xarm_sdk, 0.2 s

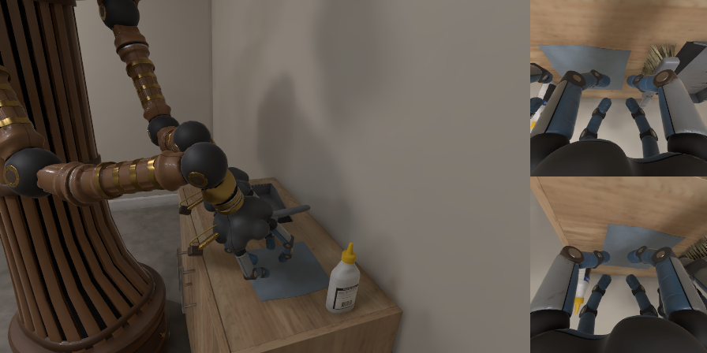R 845 -119 103, 29 41 -86, -23 91 35, 51, tips 0 -35 179, 35 0 179, 0 35 179, -35 0 179. L 745 -15 102, 34 37 -87, -93 3 -35, 49, tips 0 34 178, 34 0 179, 0 -34 179, -34 0 179. Camera 1070 -666 552, -37 84 -39, 91 42 5
right.set_servo_cartesian([844.6, -119.0, 102.6, 157.8, 20.9, -174.1])
right.set_gripper_position(221)
right.move_thumb(0.0, -35.1, 178.8)
right.move_index(35.3, 0.0, 178.8)
right.move_middle(0.0, 35.3, 178.8)
right.move_ring(-35.3, 0.0, 178.8)
left.set_servo_cartesian([745.3, -14.6, 101.7, -157.7, 20.7, -83.7])
left.set_gripper_position(213)
left.move_thumb(0.0, 34.2, 178.3)
left.move_index(34.4, 0.0, 178.5)
left.move_middle(0.0, -34.4, 178.5)
left.move_ring(-34.0, 0.0, 178.5)

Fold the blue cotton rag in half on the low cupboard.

right.set_servo_cartesian([843.9, -118.9, 86.4, 157.8, 21.0, -174.1])
right.set_gripper_position(222)
right.move_thumb(0.0, -35.8, 178.1)
right.move_index(35.1, 0.0, 179.6)
right.move_middle(0.0, 35.1, 179.6)
right.move_ring(-35.1, 0.0, 179.6)
left.set_servo_cartesian([745.4, -14.5, 85.9, -157.7, 20.7, -83.7])
left.set_gripper_position(214)
left.move_thumb(0.0, 33.9, 177.9)
left.move_index(34.5, 0.0, 178.5)
left.move_middle(0.0, -34.5, 178.5)
left.move_ring(-34.2, 0.0, 178.5)
